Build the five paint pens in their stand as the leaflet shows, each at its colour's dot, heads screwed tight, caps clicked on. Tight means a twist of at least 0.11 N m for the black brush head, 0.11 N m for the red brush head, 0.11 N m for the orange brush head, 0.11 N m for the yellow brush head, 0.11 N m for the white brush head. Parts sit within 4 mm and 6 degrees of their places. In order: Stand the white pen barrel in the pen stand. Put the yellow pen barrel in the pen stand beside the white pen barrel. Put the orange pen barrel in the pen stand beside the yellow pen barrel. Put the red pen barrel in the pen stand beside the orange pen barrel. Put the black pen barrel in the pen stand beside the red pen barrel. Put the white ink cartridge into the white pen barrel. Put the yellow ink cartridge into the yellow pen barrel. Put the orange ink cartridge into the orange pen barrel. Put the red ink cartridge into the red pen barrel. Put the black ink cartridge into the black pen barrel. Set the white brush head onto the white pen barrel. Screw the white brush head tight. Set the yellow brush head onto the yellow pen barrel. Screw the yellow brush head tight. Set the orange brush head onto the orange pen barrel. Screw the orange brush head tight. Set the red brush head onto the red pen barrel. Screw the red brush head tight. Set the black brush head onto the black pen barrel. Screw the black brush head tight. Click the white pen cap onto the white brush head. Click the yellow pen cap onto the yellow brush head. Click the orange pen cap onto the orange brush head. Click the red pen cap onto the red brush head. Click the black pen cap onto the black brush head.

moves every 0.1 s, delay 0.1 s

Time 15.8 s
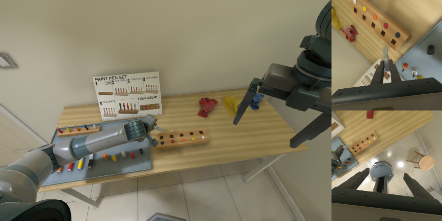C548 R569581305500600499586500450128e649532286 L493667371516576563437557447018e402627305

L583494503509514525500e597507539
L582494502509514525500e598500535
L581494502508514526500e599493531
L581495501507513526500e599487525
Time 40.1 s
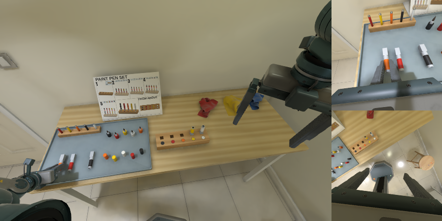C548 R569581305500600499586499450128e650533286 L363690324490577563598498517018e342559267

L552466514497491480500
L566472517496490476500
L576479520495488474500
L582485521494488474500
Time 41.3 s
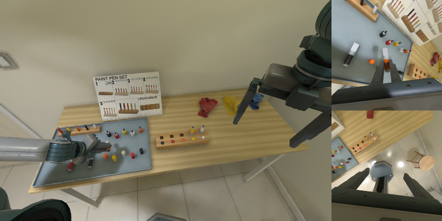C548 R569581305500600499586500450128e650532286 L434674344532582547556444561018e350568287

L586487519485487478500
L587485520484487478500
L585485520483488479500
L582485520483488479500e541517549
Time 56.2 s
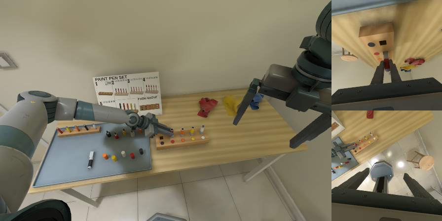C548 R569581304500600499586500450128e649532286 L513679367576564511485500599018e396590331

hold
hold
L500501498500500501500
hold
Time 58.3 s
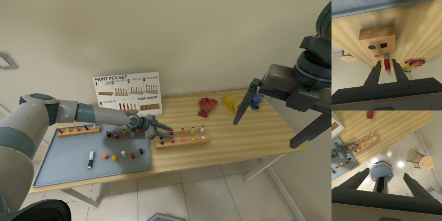C548 R569581304500600499586500450128e649532286 L513679366576564511485500599041e396589331

L497469499503501503500
L493472495506503504500
L490474494508504505500e486480499
L487477492509504506500e481493491
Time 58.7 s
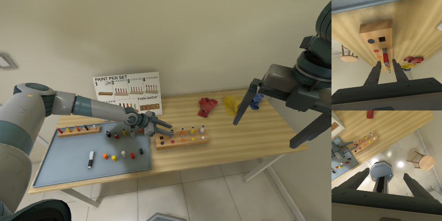C548 R569581304500600499586500450128e649532286 L511671366574566513487496599041e394579333

L473478489514506509500e469498481
L454482483521508513500e457499470
L436489479526511517500
L425495478529513520500
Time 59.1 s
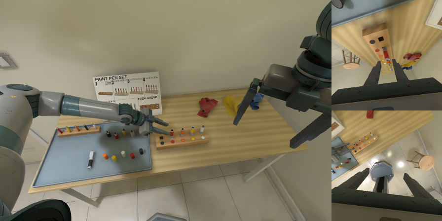C548 R569581304500600499586500450128e649532286 L502665362568571519495479598041e381579325

L421502477529514522500
L421507477527515524500
L421509475526516525500
L422508475524517527500
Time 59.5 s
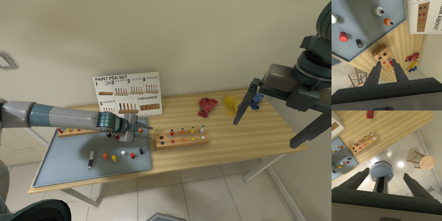C548 R569581305500600499586500450128e650532286 L474666355552579534522449583041e366576311

L423508473523517528500
L424509472521517529500
L425509473520517530500
L424509474518517530500e477484465
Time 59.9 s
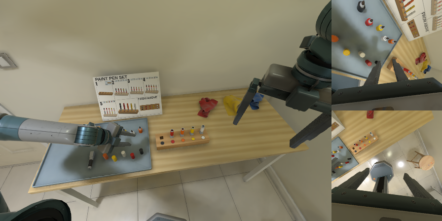C548 R569581305500600499586500450128e650533286 L453669347536582544550443565041e355571297

L424509475516517531500e480486466
L425509474515517532500
L425513474513517533500
L425518474512517534500
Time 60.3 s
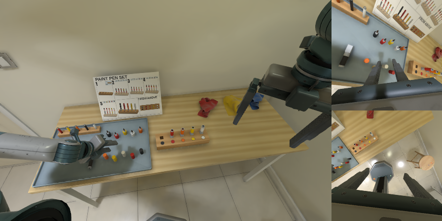C548 R569581305500600499586500450128e650533286 L428672339517582554578455543041e349567286

L428525474509517534500
L434532476508516533500
L449534481506513529500
L468532487504510523500
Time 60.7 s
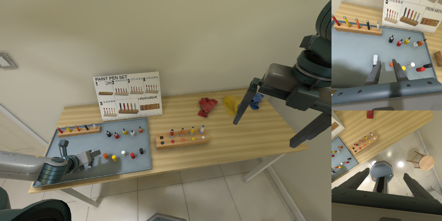C548 R569580305500600500586500450128e650533287 L406681332498579561596484523041e348569282

L484523493502506516500
L494513496
hold
hold
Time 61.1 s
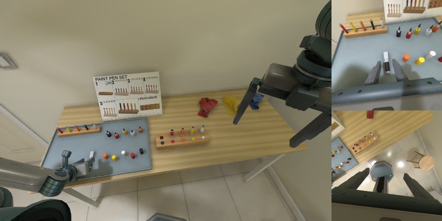C548 R569581305500600499586500450128e650532286 L400688329490576564599500516041e350574285

hold
hold
hold
hold
L500499500
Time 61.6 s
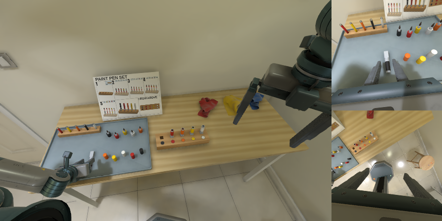C548 R569581305500600499586500450128e650532286 L400688329489576563599501516041e350574285

L500500500
hold
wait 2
L500507500
L500514500
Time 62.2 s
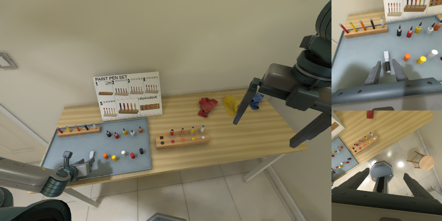C548 R569581305500600499586500450128e650532286 L400689330489576564599501516041e350574285

L500519499
L500519499
L500514498
hold
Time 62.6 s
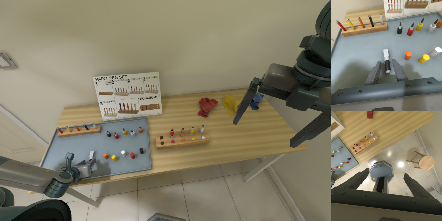C548 R569581305500600499586500450128e650532286 L400695330489576564599500516041e352578287

hold
hold
L500499499
hold
L500499499500501500460
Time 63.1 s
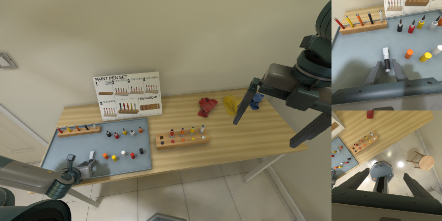C548 R569581305500600499586500450128e650532286 L400696330489576563599501516041e353579288

L500499499500501500460
L500499499500500500470
hold
hold
hold
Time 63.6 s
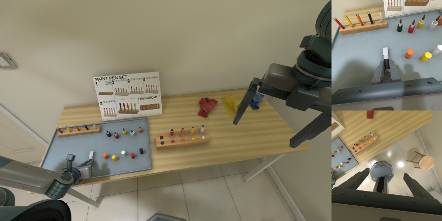C548 R569581305500600499586500450128e650532286 L400696330489577563599500516019e353579288

L501486499500500499500
L504474500500499496500
L515464504499495488500
L529461509497490478500
L547464514494486470500
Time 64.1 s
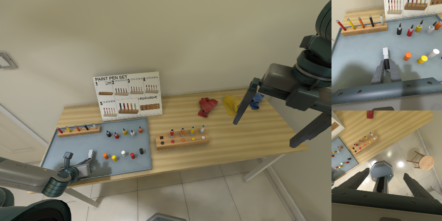C548 R569581305500600499586500450128e650532286 L402688330493578563598494519019e349572283

L560468519492483466500
L569475523490482464500
L572480525488481464500
L573482525486481464500
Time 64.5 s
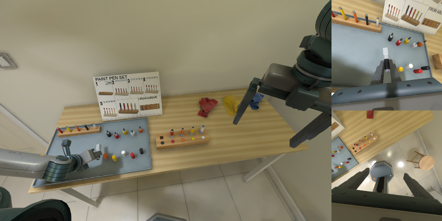C548 R569581305500600499586500450128e650533287 L420679337511582556584463539018e349570285

L572482524484481465500
L572481523483481466500e516506530
L571481522481481467500e519506533
L571482523479481468500
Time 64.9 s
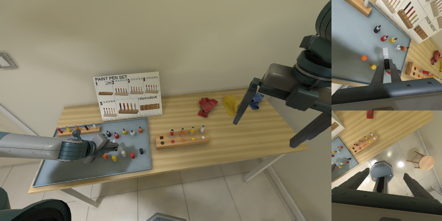C548 R569581305500600499586500450128e650532286 L442674345532583546555444562018e354572294

L572483524476482469500
L573484524474482471500
L573484524473483472500
L573483525471483473500
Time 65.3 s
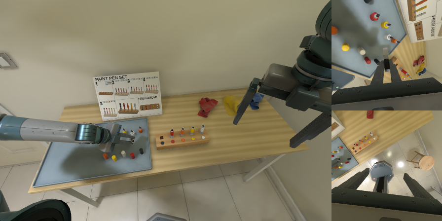C548 R569581305500600499586500450128e650532286 L465670353551579533521451584018e362574307

L570484525471484475500
L558488522475487480500e542491547
L545493517480490485500e539486542
L534498512484492489500e537482538
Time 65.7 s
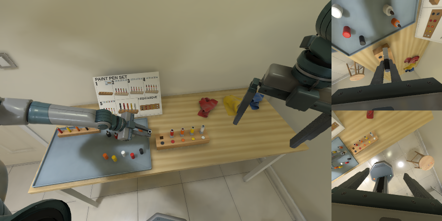C548 R569581305500600499586500450128e649532286 L486666360567572520497477597018e375573321

L528500510486493491500e528496525
L523506508487494492500e518517510
L519513506487494493500
L514515502489496494500
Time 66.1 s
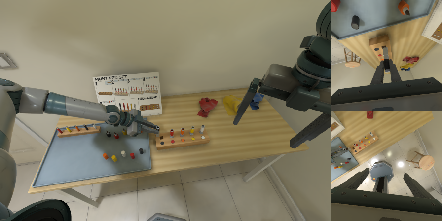C548 R569581304500600499586500450128e649532286 L494667364573567514488493599018e381575326

hold
L503504499497499497500
hold
hold
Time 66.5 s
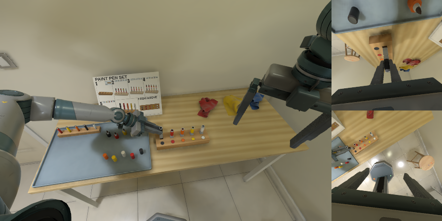C548 R569581304500600499586500450128e650532286 L497671364576564510485501599018e382582324

hold
hold
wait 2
L501499498
L501498497
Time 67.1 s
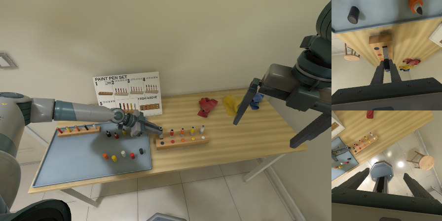C548 R569581304500600499586500450128e649532286 L497671365576564511485502599018e382582324

hold
hold
hold
L501500498
L501502498501500501500
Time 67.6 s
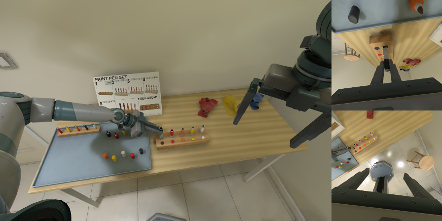C548 R569581304500600499586500450128e649532286 L497671364576564511485502599018e382582324

L501506498
L501509498
L501513499
L501516499
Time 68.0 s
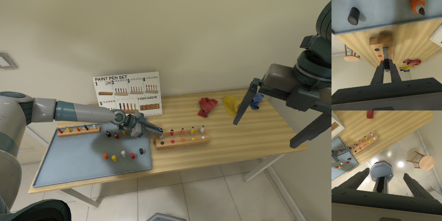C548 R569581304500600499586500450128e649532286 L498673364576565511485500599018e383583324

L501519497
L500518497500499500500
L500512497
hold
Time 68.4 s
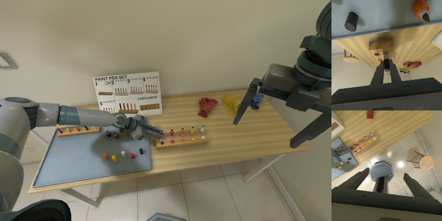C548 R569581304500600499586500450128e649532286 L498679364575565512484500599018e384588323

hold
hold
hold
L501500497500501500523
hold
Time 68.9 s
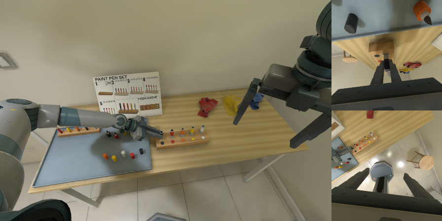C548 R569581304500600499586500450128e649532286 L497679364575565512484500599020e384589323

hold
hold
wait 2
L500486500e500488506
L499473500
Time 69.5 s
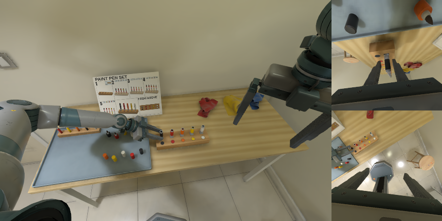C548 R569581304500600499586500450128e649532286 L498680364575565512485500599041e384588323

L490460501499500504500
L478457503498500509500
L456462507498500513500e484440505
L437471512498500517488e477449494
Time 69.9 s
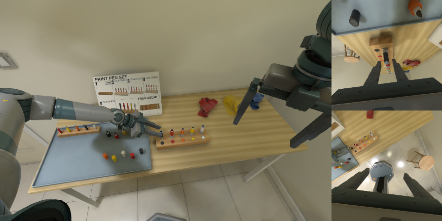C548 R569580304500600499586500450128e649532286 L494668365572568511485500599041e381572327

L422483516497500519500e473462485
L415492517497500520500e475471483
L412500515496500520500e478478483
L411506513496500520500e482482485
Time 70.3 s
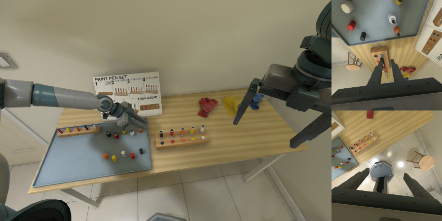C548 R569581304500600499586500450128e650532286 L470663370557581509484500599029e372561321

L411509512496500520500e485485487
L410509512497500520500e489489490
L410509513497500521500e491491491
L408509514497500521500e494492494
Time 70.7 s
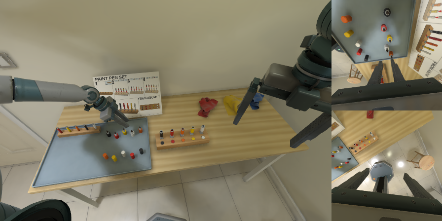C548 R569580304500600499586500450128e650532286 L442665374539592506484500599029e367556316

L408510515497500521500e497495497
L408511515497501521500e499503499
L410513515497500520500
L415515515497500519500
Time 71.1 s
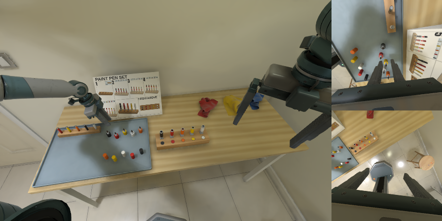C548 R569581304500600499586500450128e650532286 L414669379519598503484500599029e366556315

L431517512497500516500
L451517508498500513500
L472513504
L486507501500500505500
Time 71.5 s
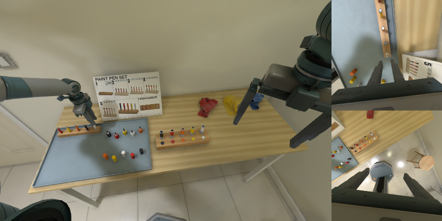C548 R569581304500600499586500450128e650532286 L392675383502600500484501599029e368559316

hold
hold
hold
hold
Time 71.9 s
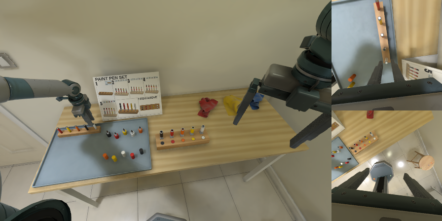C548 R569581304500600499586500450128e650532286 L390676383500600500484500599029e368559317

hold
L501499499
hold
L502499500
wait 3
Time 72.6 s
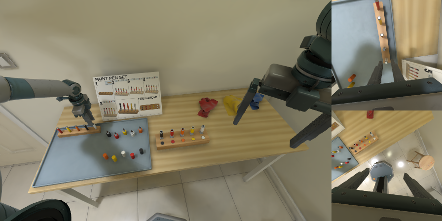C548 R569581304500600499586500450128e650532286 L391676384500600500484500599029e368560317

hold
L503501498
L504504497
L505510497
L504515497
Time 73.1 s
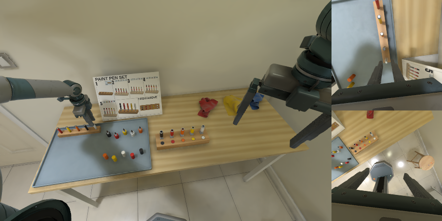C548 R569581304500600499586500450128e650532286 L392678383500600500484500599029e369560318

L503512498
hold
L501502499
hold
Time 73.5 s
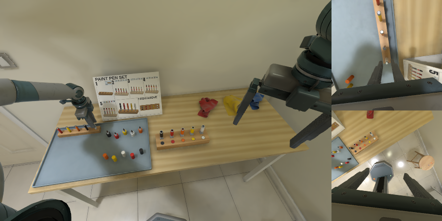C548 R569581304500600499586500450128e650532286 L392681383500600500484500599029e370562318

hold
hold
L499499499
L497499498500500500470
hold
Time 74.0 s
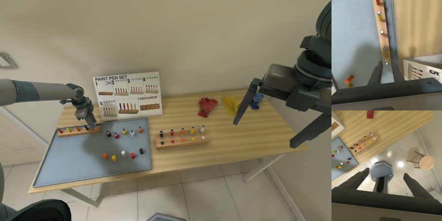C548 R569581304500600499586500450128e650532286 L392681383500600500484500599012e370562318

hold
hold
hold
hold
L499485498e500491502
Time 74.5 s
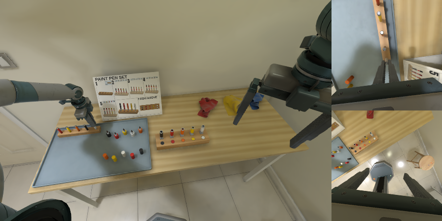C548 R569581304500600499586500450128e650532286 L392681383500600500484500599010e369563318

L500473497
L504464498
L512464497
L530469498
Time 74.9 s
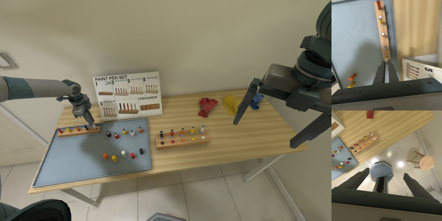C548 R569581304500600499586500450128e650532286 L393671382500600500484500599010e367557316

L549473498
L568479498e522490524
L581482497e530490530
L587484494e535491533
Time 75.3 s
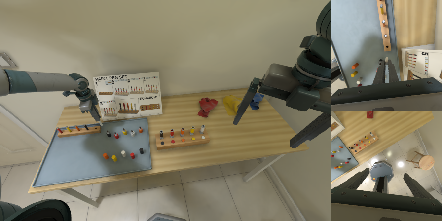C548 R569580304500600499586499450128e650532286 L411665382500600500484500599010e372553321

L589485492e539493534
L587487490e542495534
L584489490e544496533
L585490492e549498533
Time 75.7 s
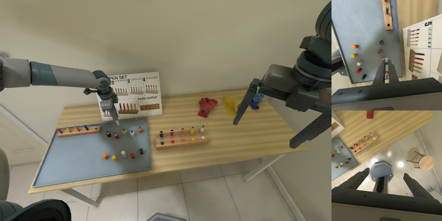C548 R569581304500600499586500450128e649532286 L441661380499600500484500599010e383551331

L587489493e557499535
L589488493e561498534
L589487492
L588488492
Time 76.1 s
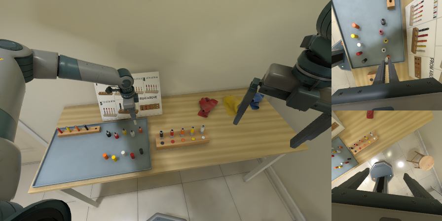C548 R569581304500600499586500450128e649532286 L466658379499600500484500599010e401550341

L587490493e568501525
L587490494e573501523
L587490494
L587490494
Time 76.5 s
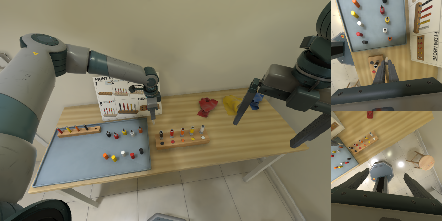C548 R569581304500600499586500450128e649532286 L497655377499600499484500599010e422550349

L586491493
L586492492e579508506
L588492492e581507501
L589492493e585507496
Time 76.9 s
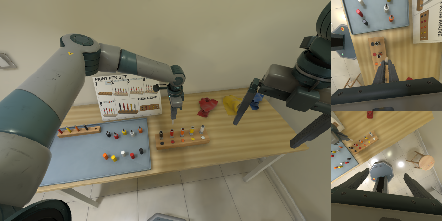C548 R569581304500600499586500450128e649532286 L521653376499600499484501599010e446551352

L589493494e585510490
L585497496
L577501497
L559506498
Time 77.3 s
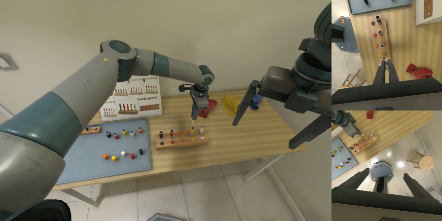C548 R569582304500600499586500450128e649533286 L551654375499600499484501599010e473557348

L540510498
L522508499
L509505499
hold
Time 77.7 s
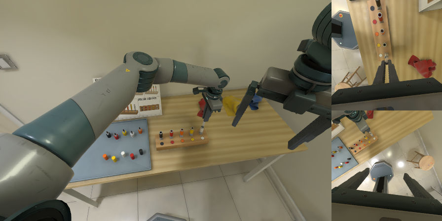C548 R569582304500600499586500450128e648533286 L559656375500600499484500599010e483561344

hold
hold
hold
hold
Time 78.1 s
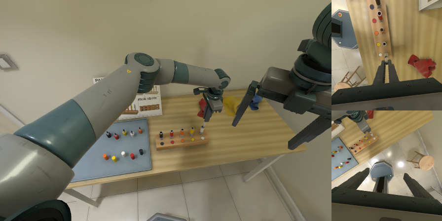C548 R569582304500600499586500450128e649533286 L559657375500600500484500599010e484562344

L498499499
L496499499
hold
hold
hold
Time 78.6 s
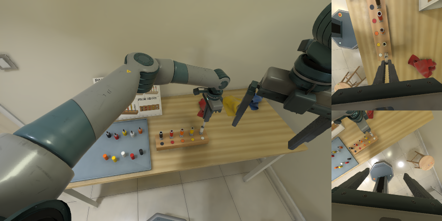C548 R569582304500600499586500450128e649533286 L559657375500600500484500599010e483562345

hold
L497497497
L495496496
L495498496
L496503496
